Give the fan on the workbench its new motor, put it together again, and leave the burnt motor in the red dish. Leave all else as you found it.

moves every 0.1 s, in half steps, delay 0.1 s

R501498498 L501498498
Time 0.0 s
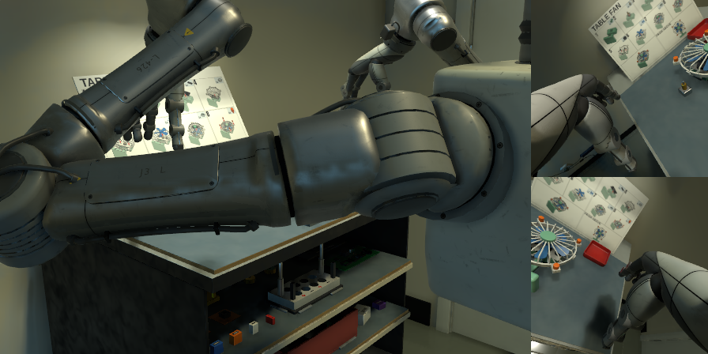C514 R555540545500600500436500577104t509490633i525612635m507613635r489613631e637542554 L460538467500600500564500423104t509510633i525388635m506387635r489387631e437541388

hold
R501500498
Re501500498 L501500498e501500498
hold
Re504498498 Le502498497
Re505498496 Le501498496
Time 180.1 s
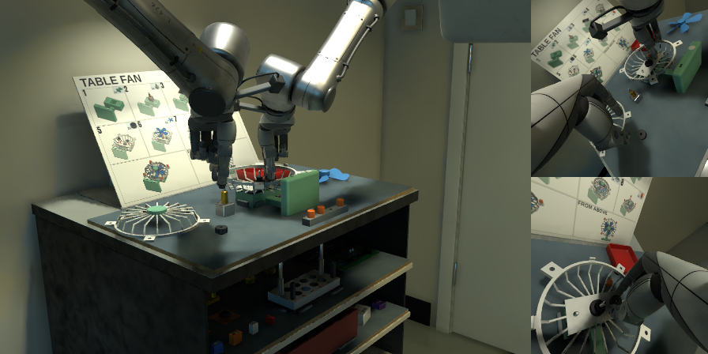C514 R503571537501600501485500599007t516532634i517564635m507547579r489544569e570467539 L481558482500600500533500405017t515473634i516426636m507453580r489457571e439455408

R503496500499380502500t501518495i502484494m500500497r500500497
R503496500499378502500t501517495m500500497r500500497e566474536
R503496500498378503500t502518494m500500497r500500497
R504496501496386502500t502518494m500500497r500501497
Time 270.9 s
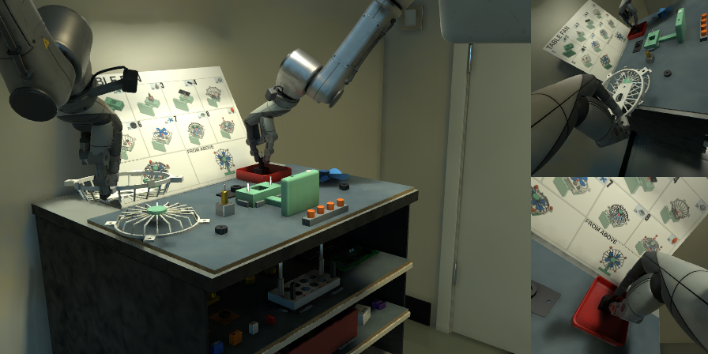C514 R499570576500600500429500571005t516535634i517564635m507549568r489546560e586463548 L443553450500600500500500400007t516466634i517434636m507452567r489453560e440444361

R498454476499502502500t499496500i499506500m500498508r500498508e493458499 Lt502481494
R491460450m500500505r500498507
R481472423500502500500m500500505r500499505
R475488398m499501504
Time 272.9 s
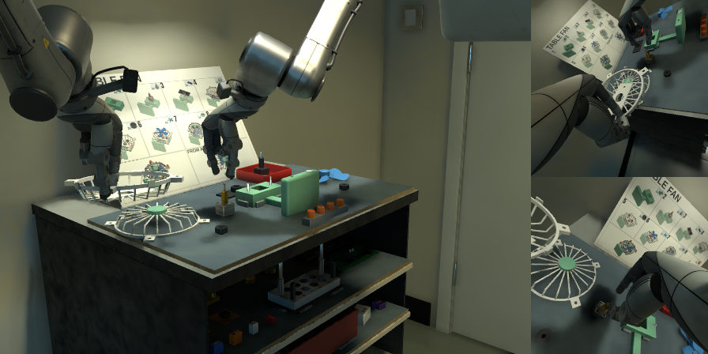C514 R481562508500600500435500576014t515529634i516572635m507547580r489543571e558459530 L443553450500600500500500400007t516466634i517434636m507452567r489453560e439444361

hold
R503512502500498500500
R506528502500496500500
R504540501e496532492
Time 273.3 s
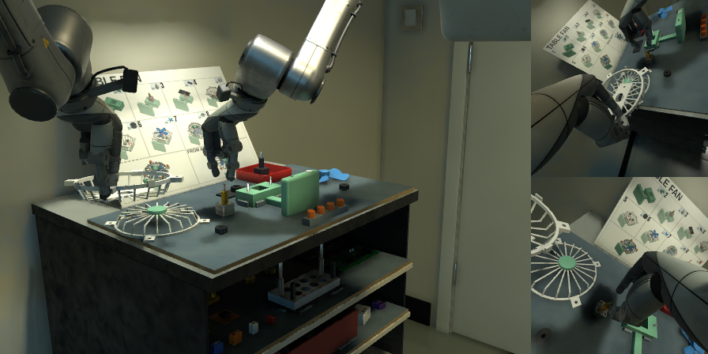C514 R481564508500600500434500575014t515529634i516572635m507547580r489543571e558460530 L443553450500600500500500400007t516466634i517434636m507452567r489453560e439444361

R503544500499498502500e497534490
R503538500500498500500
R503528500
R506516499
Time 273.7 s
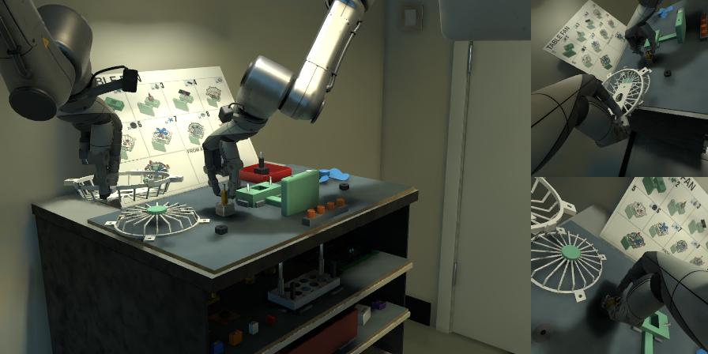C514 R481572508501600500433501574014t515529634i516572635m507547580r489543571e557466529 L443553450500600500500500400007t516466634i517434636m507452567r489453560e439444361

R503504500
hold
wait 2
Rt501504500i500496500
R504498501
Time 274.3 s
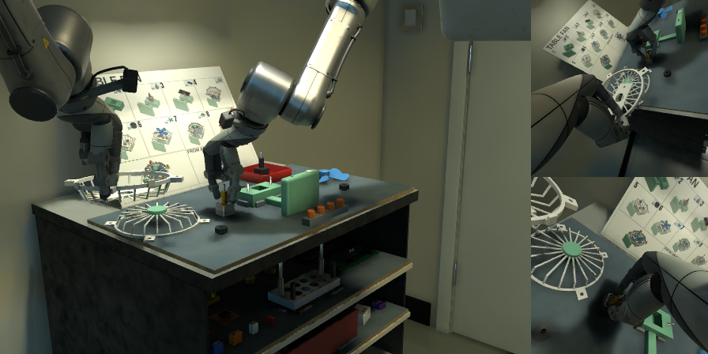C514 R481574508500600500433500574014t515529634i516572635m507547580r489543571e557468528 L443553450500600500500500400007t516466634i517434636m507452567r489453560e439444361

Rt501504500i500495500
Rt500503500i500495500
Rt500503500i500495500
Rt501503500i501495500
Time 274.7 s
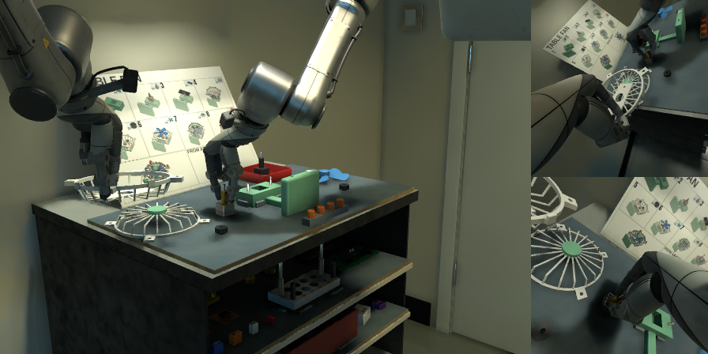C514 R481574508500600500433500574006t516534634i517566636m507547580r489543571e558468528 L443553450500600500500500400007t516466634i517434636m507452567r489453560e439444361

Rt501503500i501495500
Rt500501500i500495500
R503494500t500502499i500497499
R503478500t501508498i501493497m500500498r500500498
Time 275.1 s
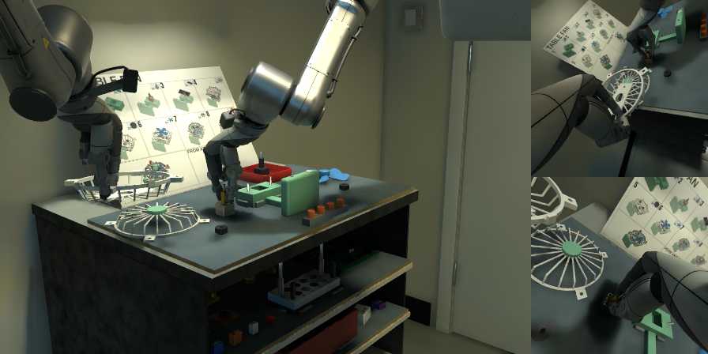C514 R481574508500600500433500574003t516535634i517562636m507547580r489543571e558468528 L443553450500600500500500400007t516466634i517434636m507452567r489453560e439444361

R504456501t501514496i502488495m500500496r500500497e501466508
R510434510499496502500t501515495i502487495r500500497e508444519
R520424523500494500500t501514495m500500497r500500497e521436529
R542442553500494500500t501514496i502487495m500500497r500500497e549444545
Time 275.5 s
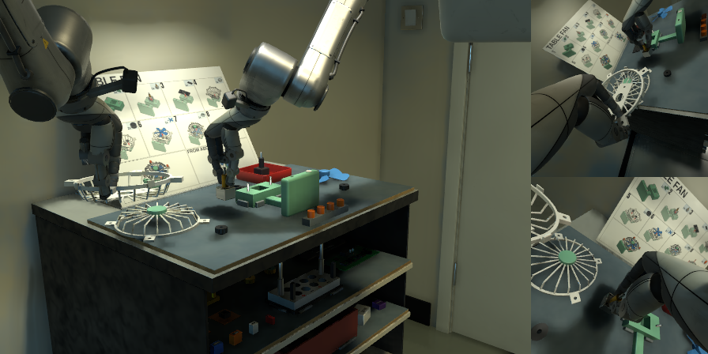C514 R482564510500600500431500573001t516537634i517561635m507547577r489544568e559461531 L443553450500600500500500400007t516466634i517434636m507452567r489453560e439444361

R562470580500494500500t501513496m500500497r500500497e567466554
R567492590500492500500t501513496m500500497r500501497e575482553
R560508576498492499500t501513496m500500497r500501497e562496540
R541524549t501513496m500500497r500501497e538514522
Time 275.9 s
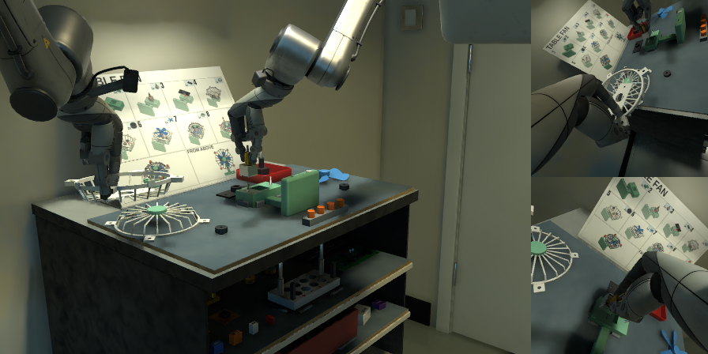C514 R494559526500600500428500569001t516537634i517561635m507548573r489544564e572453541 L443553450500600500500500400007t516466634i517434636m507452567r489453560e440444361

R520536523500498500500t501513496m500500497r500501497e517532508
R507526508t501513496m500500497e504526501
Rt501513496m500501497r500501498
Rt501513496r500501499
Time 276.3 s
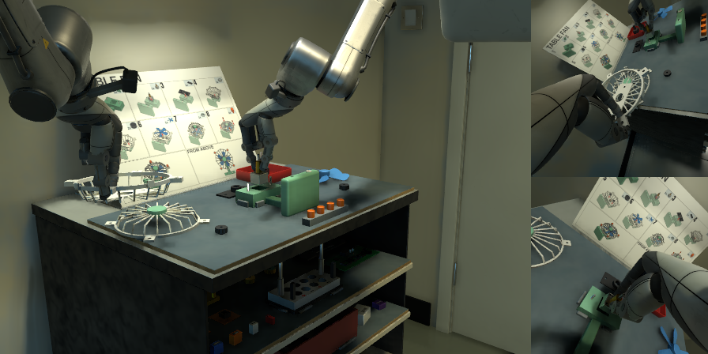C514 R497565530500600500426500568001t516537634i517561635m507548569r489545561e578457544 L442553450500600500500500400007t516466634i517434636m507452567r489453560e440444361

Rt501513496
Rt501513496
Rt501513496
R503500500t501513496
R506502499499498502500t501513496
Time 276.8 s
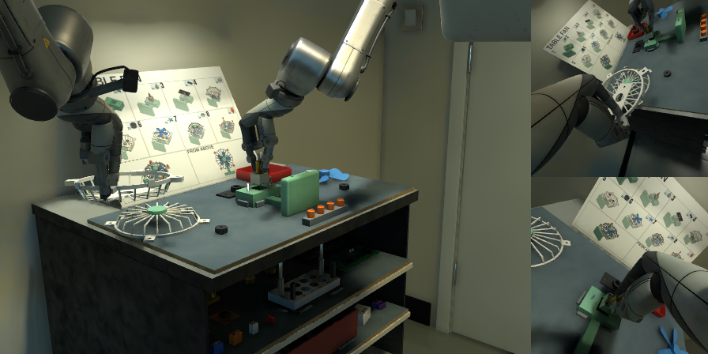C514 R498564530500600500427500568002t516537634i517561635m507549568r489546560e578457545 L443553450500600500500500400007t516466634i517434636m507452567r489453560e440444361

R507506501499498504500t501513496
R504508501t501513496
R503508500t501513496
R503508500t501513496
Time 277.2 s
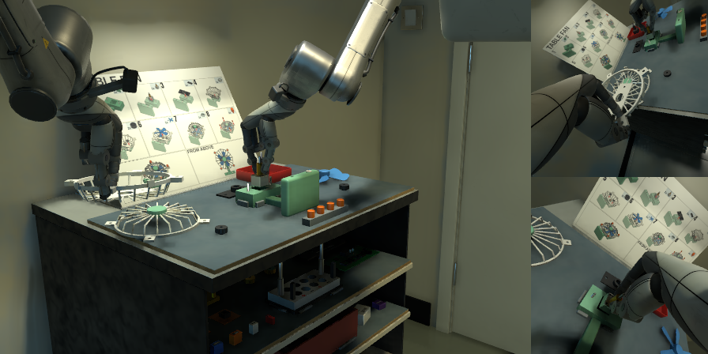C514 R498566531498600499426499567002t516537634i517561635m507549568r489546560e579459545 L443553450500600500500500400007t516466634i517434636m507452567r489453560e440444361

R503508500t501513496
R503508500t501513496
R504508498t501513496
R504508498t501513496
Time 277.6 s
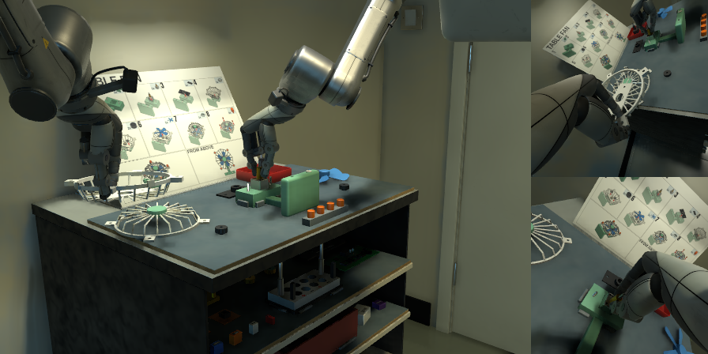C514 R498568531498600499426499567002t516537634i517561635m507549568r489546560e579461545 L443553450500600500500500400007t516466634i517434636m507452567r489453560e440444361

R503506500t501513496
R503506500t501513496
R503508500t501513496
R503508500t501513496
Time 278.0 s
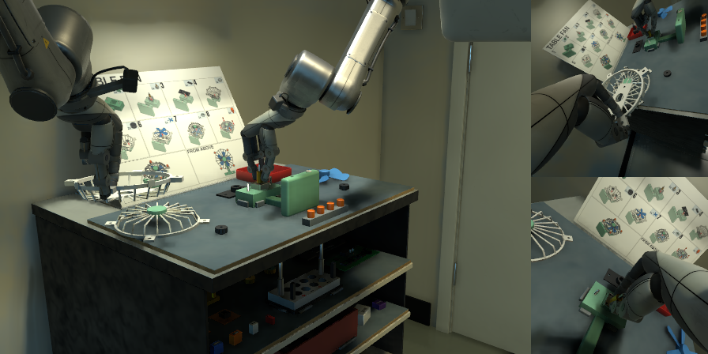C514 R498570530498600499426499567002t516537634i517561635m507549568r489546560e579463545 L443553450500600500500500400007t516466634i517434636m507452567r489453560e440444361

R503508500t501513496
R503508500t500513496e489502494
R503506500t500513496e489504494
Rt500513496e497504498
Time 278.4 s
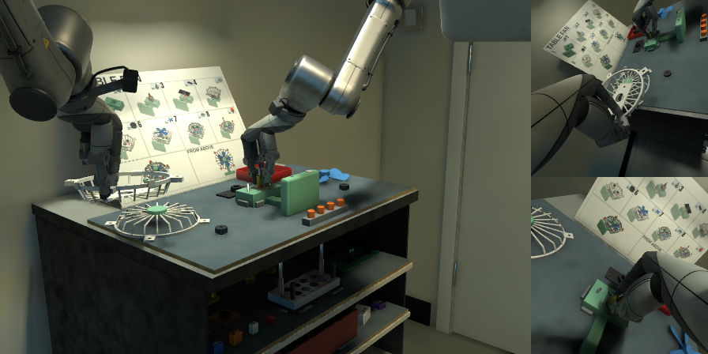C514 R498572531498600499426499567002t516537634i517561635m507549568r489546560e579464544 L443553450500600500500500400007t516466634i517434636m507452567r489453560e440444361

Rt500514496
Rt500514496
Rt500514495
Rt500507498i501493498
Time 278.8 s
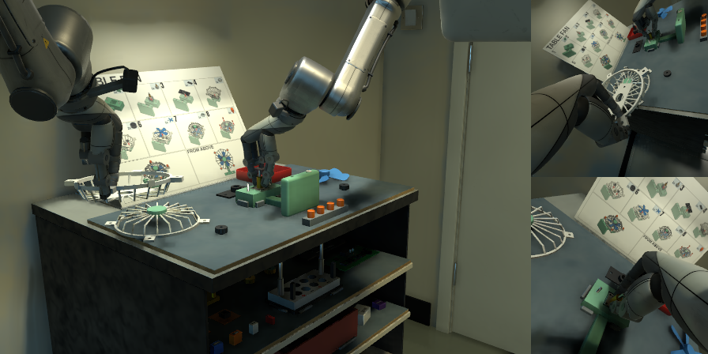C514 R498573531498600499426499567001t516537634i517561635m507549568r489546560e579464544 L443553450500600500500500400007t516466634i517434636m507452567r489453560e440444361

Rt500499500i500499500
Ri500501500
Rt500499500
R503490500i500501500
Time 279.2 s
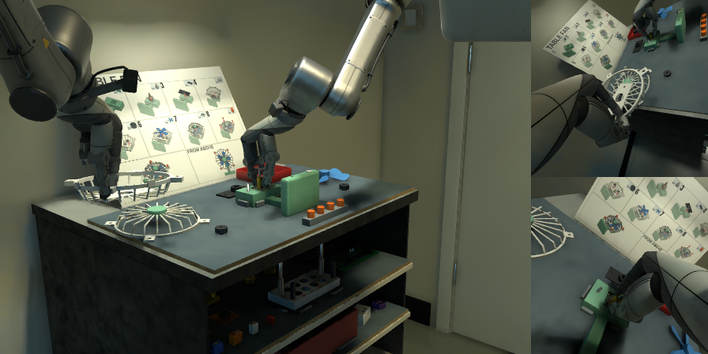C514 R498573531498600499426499567004t516535634i517562636m507549568r489546560e579464544 L443553450500600500500500400007t516466634i517434636m507452567r489453560e440444361

R503474500t500499500i500501500
R503460500t499495500i499505500m500500501
R503456500t499492500i499508500m500501504r500498505
R498456506t499495500m500499507e494460501
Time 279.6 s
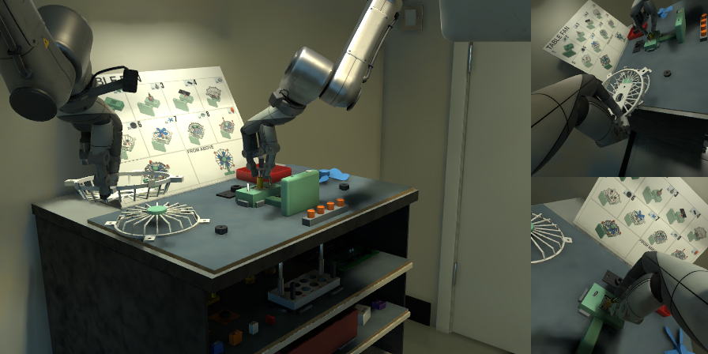C514 R498567531498600500426499567009t516532634i517565635m507549569r489546560e579461545 L443553450500600500500500400007t516466634i517434636m507452567r489453560e440444361

R487456517t500499500m500496506r500499506
R473464535500502497500t500501500i500502500m500498506r500499506
R458478554m500500505r500499506
R452498559501502498500e468502483
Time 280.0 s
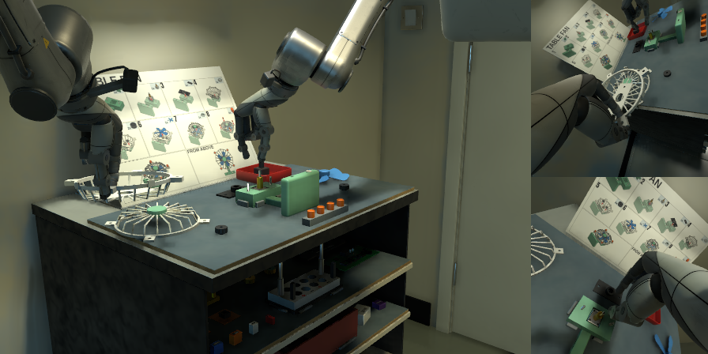C514 R494559536499600499427500568013t515529634i516571636m507546577r489544568e578453545 L443553450500600500500500400007t516466634i517434636m507452567r489453560e440444361

R457518555501502498500e467518480
R471534538m499500501e473536482
R488542519e483546487
R501536506
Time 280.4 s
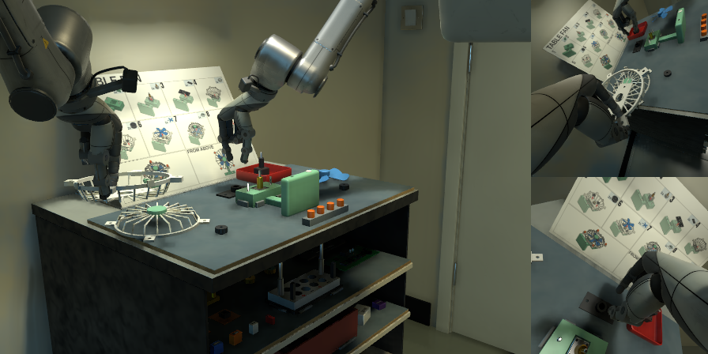C514 R485564546501600499427501569014t515529634i517572636m507547580r489543571e573456542 L442553450500600500500500400007t516466634i517434636m507452567r489453560e440444361

R506518499
hold
hold
hold
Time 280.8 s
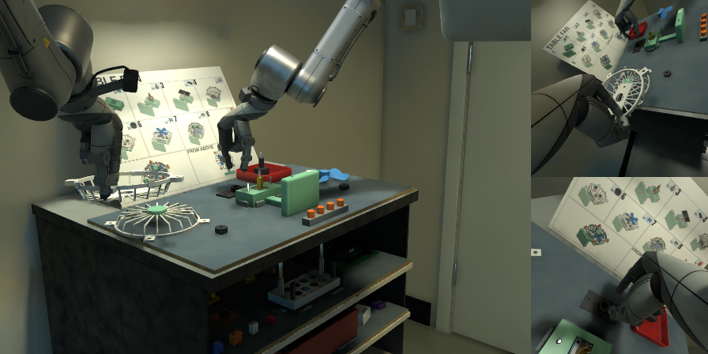C514 R485568546500600500427500569014t515529634i517572636m506547580r489543571e572460541 L443553450500600500500500400007t516466634i517434636m507452567r489453560e440444361

R501516498500496500500t500497500i500502500
R500532497500494500500
R501540498502494501500 Li503522491
R503538500502494501500
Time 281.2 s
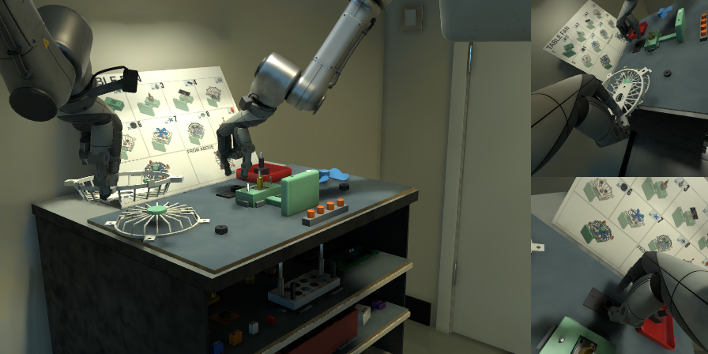C514 R484573546500600500425500567017t515527634i517573636m506547580r489543571e572464540 L443553450500600500500500400007t516466634i517434636m507452567r489453560e440444361

R503532500e497532490
R504524498e495524491
R504512498e495514494
hold
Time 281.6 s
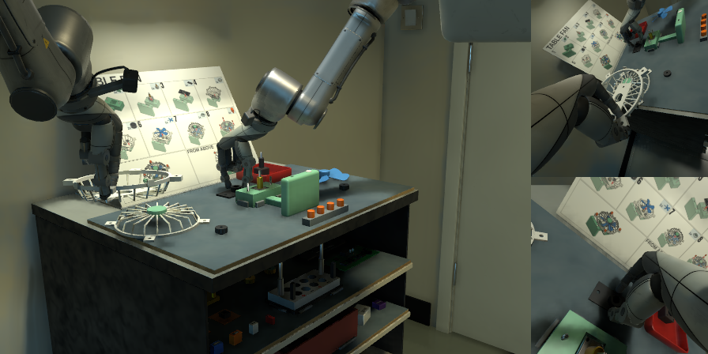C514 R485579546500600500424500565018t515527634i517574636m506547580r489543571e572470539 L443553450500600500500500400007t516467634i517435635m507452567r489453560e440444361

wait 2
R503498500
Rt500503500i499498500
R502498501t501506500i500495500
Ri500494500
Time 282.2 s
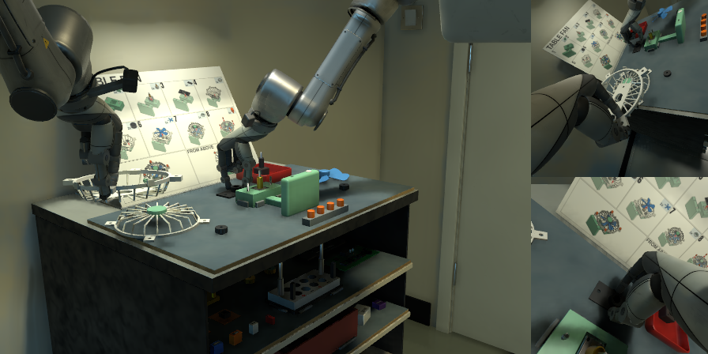C514 R485580546500600500424500565016t515528634i516573636m506547580r489543571e571471539 L443553450500600500500500400007t516467634i517435635m507452567r489453560e440444361

Rt501505500i500494500
R501498498t500499500i500494500
Rt500503499i500495498
Rt501508498i501492497m500500498r500500498
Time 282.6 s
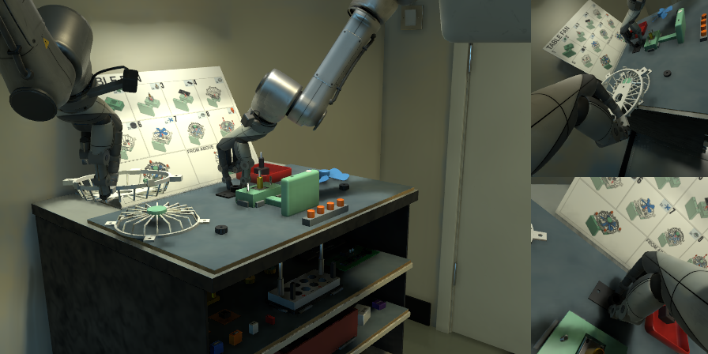C514 R484579546500600500424500565011t515530635i516568636m506547580r489543571e571471539 L443553450500600500500500400007t516467634i517435635m507452567r489453560e440444361

Rt501513497i501491497m500500496r500500497
Rt501512497r500500497
Rt501511497i502490497m500500497r500500497
R503494500t501511497m500500497r500500497
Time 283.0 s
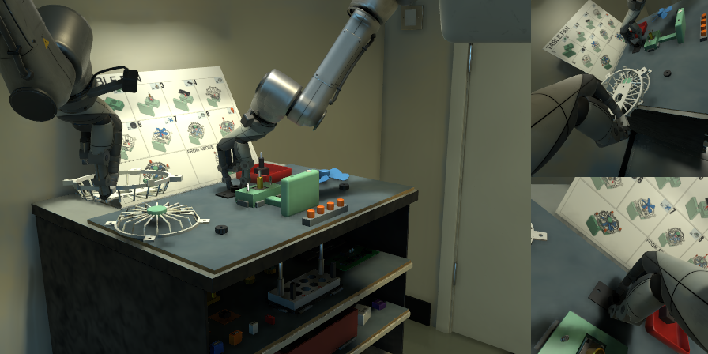C514 R484580546500600500424500565011t515531634i516568636m506547576r489543568e571471539 L443553450500600500500500400007t516467634i517435635m507452567r489453560e440444361

R503474500t501511497m500500497r500500497
R503450500
R506432499t501511498m500500497r500501497e500442510
R508426493t501511498m500500497r500501497e498436509
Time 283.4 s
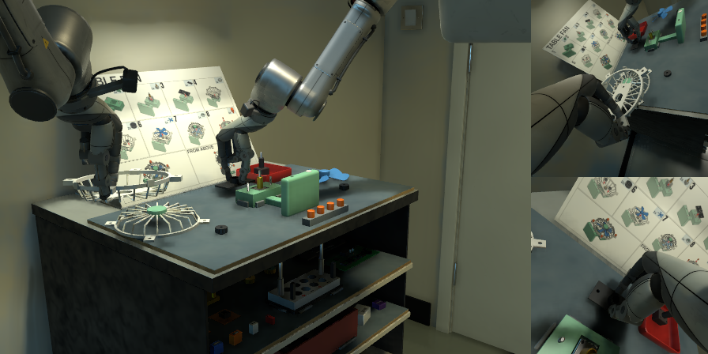C514 R484573546500600500424500565011t515531634i517568636m507547573r489543565e572467540 L443553450500600500500500400007t516467634i517435635m507452567r489453560e440444361

R523430477500502500500t501511497m500500497r500501497e509438512
R540442455498504499500t501511497m500500497r500501498e519450515
R552464442498504499500e516468512
R556488437498504499500t501510497m500501498r500502499e514488508
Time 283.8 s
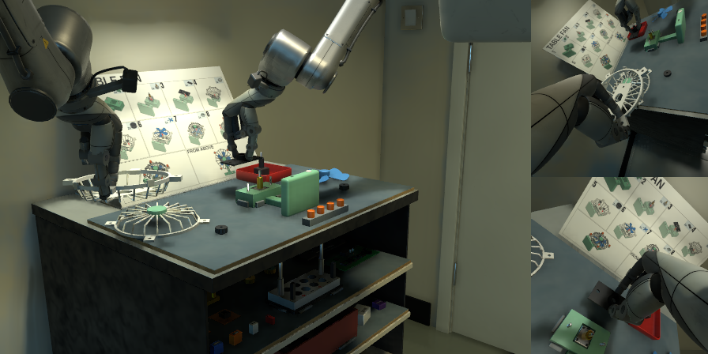C514 R490559540499600500425499566011t515531634i517568636m507547569r489545561e575454543 L443553450500600500500500400007t516467634i517435635m507452567r489453560e440444361

R544506450e509508505
R527516468498502499500e500518500
R515512484e492510497
hold
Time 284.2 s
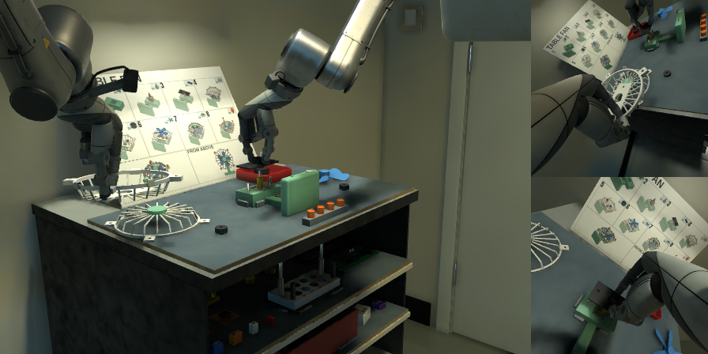C514 R497561530500600500426500568011t515531634i517568636m507548568r489547560e578453545 L443553450500600500500500400007t516467634i517435635m507452567r489453560e440444361

hold
hold
hold
R504508501
R504518501502500501500
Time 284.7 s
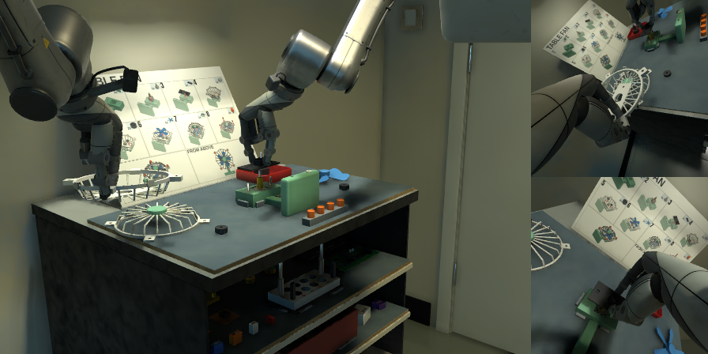C514 R498561530500600500426500568011t515531634i517568636m507548568r489547560e578453545 L443553450500600500500500400007t516467634i517435635m507452567r489453560e440444361

R504522501
R504520501500498503500
R506512499
hold
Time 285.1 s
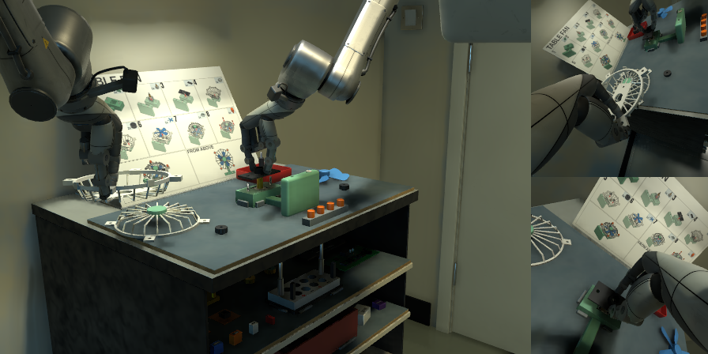C514 R498566531499600500426499567011t515531634i517568636m507548568r489547560e578458545 L443553450500600500500500400007t516467634i517435635m507452567r489453560e440444361

R503498500
hold
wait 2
R503498500502500501500
hold
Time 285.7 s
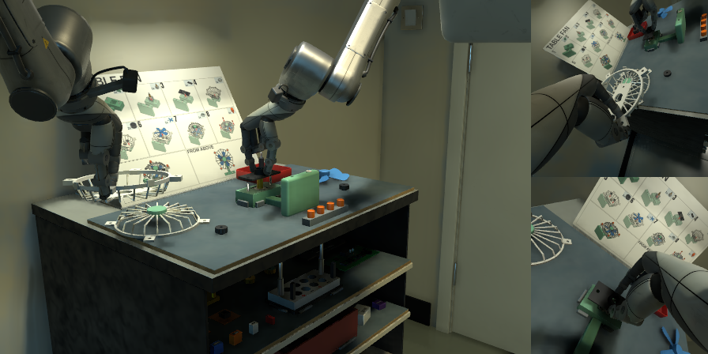C514 R498566531499600500426499567011t515531634i517568636m507548568r489547560e579459545 L443553450500600500500500400007t516467634i517435635m507452567r489453560e440444361

R501500498
R500504500
R503508500
R503508500
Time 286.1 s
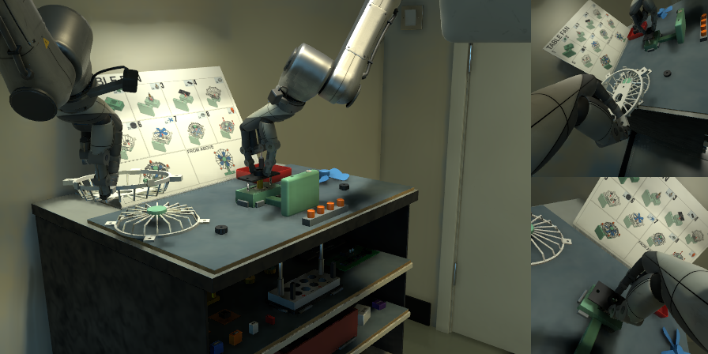C514 R498567530498600501426498567011t515531634i517568636m507548568r489547560e578459545 L443553450500600500500500400007t516467634i517435635m507452567r489453560e440444361

R503508500
R503508500
R503508500
R503508500
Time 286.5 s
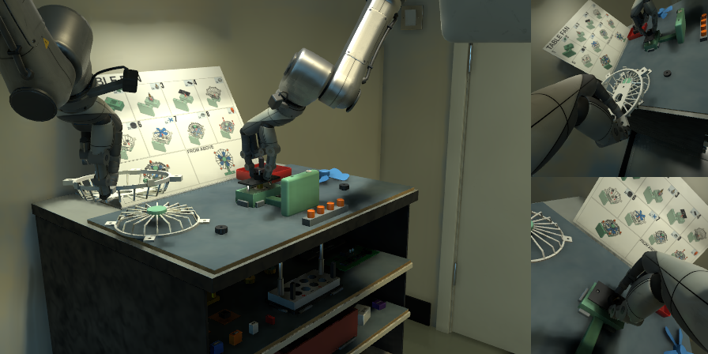C514 R498569531499600501426498567011t515531634i517568636m507548568r489547560e579461544 L443553450500600500500500400007t516467634i517435635m507452567r489453560e440444361

R503510500e488506493
R503508500e488506493
R501508498e494510495
R504508498e500516497
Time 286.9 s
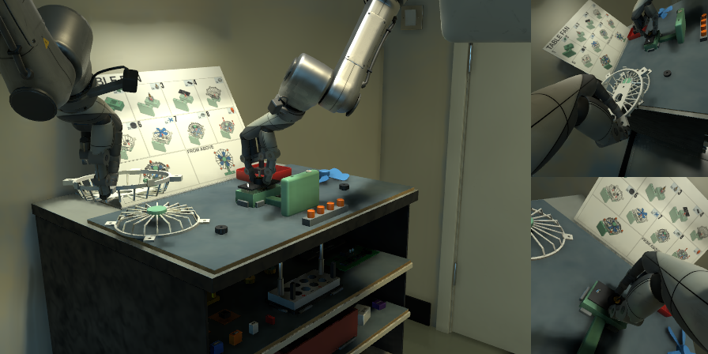C514 R498571531498600501426498567011t515531634i517568636m507548568r489547560e577462544 L443553450500600500500500400007t516467634i517435635m507452567r489453560e440444361

R504506501e495512496
Re498502499
hold
R503498500
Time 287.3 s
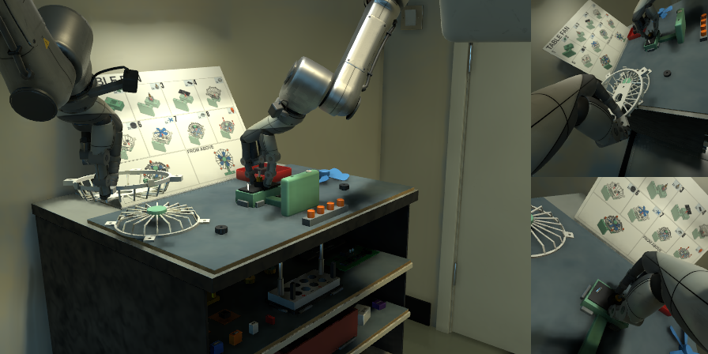C514 R498573531498600501426498567011t515531634i517568636m507548568r489547560e578464544 L443553450500600500500500400007t516467634i517435635m507452567r489453560e440444361

hold
Rt501510498i501491497m500500501
Rt500504499i500497499m500499505r500498504
Rt499498500i499504500m500499510r500497507 L511496509
Rt499496500i499506500m500500507r500498506 L528498526
R503490500t499495500i499506500m500500504r500499506 L547498547502498501500
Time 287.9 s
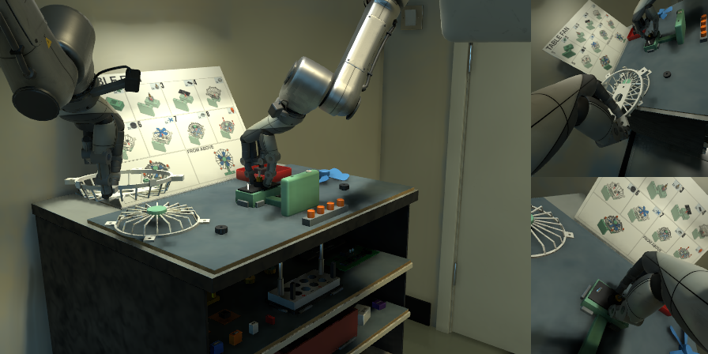C514 R498573530498600501426498567012t515530634i517570635m507547575r489544566e578464544 L444553452500600500500500400007t516467634i517435635m507452567r489453560e439444362

R503474500t500497500i500503500m500500502r500500505 L564498565503498502500
R503460500m500500502 L575496576
R503454500500498500500m500500502 L582496581504500501500
R516454505500494500500m500500502 L583498582504498501500e494522596
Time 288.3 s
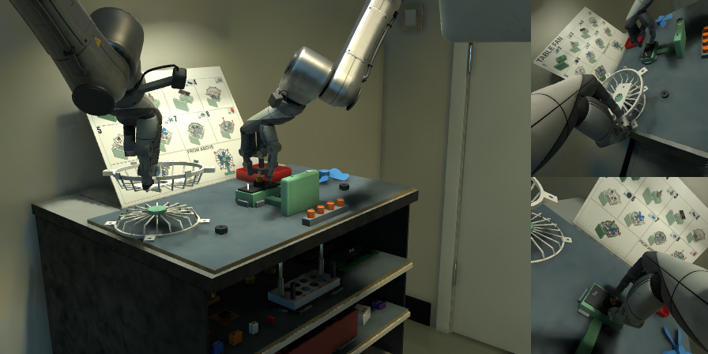C514 R498568531498600501426498567018t515527634i517575636m507547578r489544571e578460544 L455553464499600501501501400007t516467634i517435635m507452567r489453560e437446374

R537452514501488498500m500500502 L582498584e498518604
R563464523498482499500 L582496584503498502500e504518606
R587480534498478499500e584470535 L585496583505498504500t503481494e509524606
R603494539498476499500e600484531 L585496583506498502500e518526607
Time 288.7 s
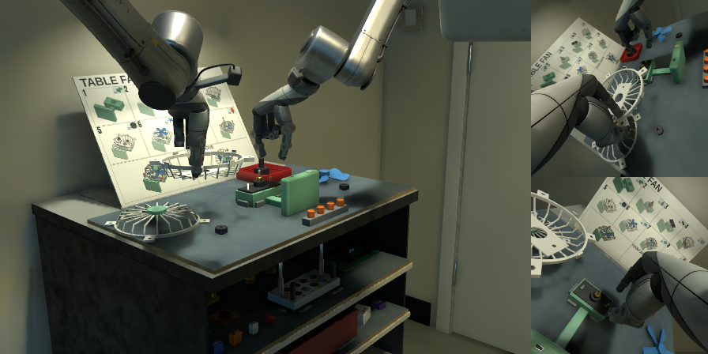C514 R507559534499600501419498559018t515526634i517575636m507547580r489544571e587452549 L474553484499600503503503400007t516467634i517435635m507452567r489453560e437450395

R609498542498476499500e621500530 L582496584504498501500t503481494i504521492
R611500543498476499500e634508525 L575498576504498501500t503481494
R611500543498474499500e629504513 L567500567t503481494
R599512539498476499500e605504505 L552506553503498502500t503481494
